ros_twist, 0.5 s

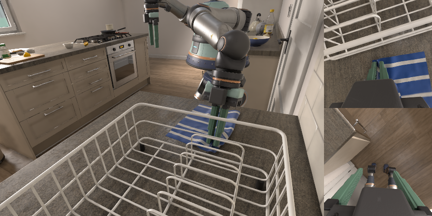R 404 74 1093, 0 0 -100, 0 -100 0, 80. L 427 675 940, 24 17 -96, 54 -84 -1, 7. Camera 650 995 1236, -24 -85 -47, -95 30 -5

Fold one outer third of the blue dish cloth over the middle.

right_twist: {linear: {x: 0.000, y: 0.000, z: 0.000}, angular: {x: 0.00, y: 0.00, z: 0.00}}
right_gripper: {position: 0.080}
left_twist: {linear: {x: 0.006, y: -0.002, z: 0.004}, angular: {x: -0.14, y: -0.12, z: -0.01}}
left_gripper: {position: 0.000}
